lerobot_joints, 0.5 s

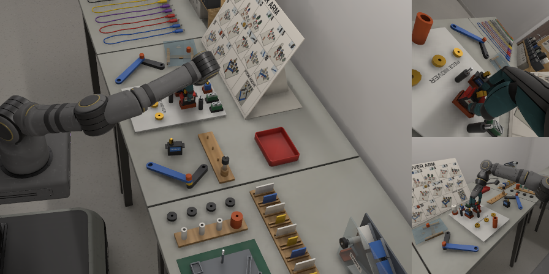R joints 34 69 87 57 -35 89 -73, 543 88 50, 0 0 -100, -17 99 0, 14, tips 12 24 104, 14 51 105, 4 51 105. Torso joints 346. Camera 353 -1159 1134, 14 69 -71, 99 -16 4
{"j1.pos": 34.3, "j2.pos": 69.3, "j3.pos": 87.3, "j4.pos": 57.0, "j5.pos": -35.1, "j6.pos": 88.7, "j7.pos": -73.5, "grip.pos": 18, "thumb_x.pos": 12.2, "thumb_y.pos": 24.1, "thumb_z.pos": 103.9, "index_x.pos": 13.8, "index_y.pos": 50.6, "index_z.pos": 104.9, "middle_x.pos": 4.1, "middle_y.pos": 51.0, "middle_z.pos": 105.0, "t1.pos": 346.1}

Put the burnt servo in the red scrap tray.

{"j1.pos": 33.7, "j2.pos": 68.6, "j3.pos": 87.4, "j4.pos": 55.7, "j5.pos": -34.8, "j6.pos": 89.7, "j7.pos": -73.3, "grip.pos": 0, "thumb_x.pos": 16.0, "thumb_y.pos": 49.3, "thumb_z.pos": 93.3, "index_x.pos": 17.0, "index_y.pos": 32.7, "index_z.pos": 97.2, "middle_x.pos": 4.1, "middle_y.pos": 42.3, "middle_z.pos": 101.8, "t1.pos": 346.1}
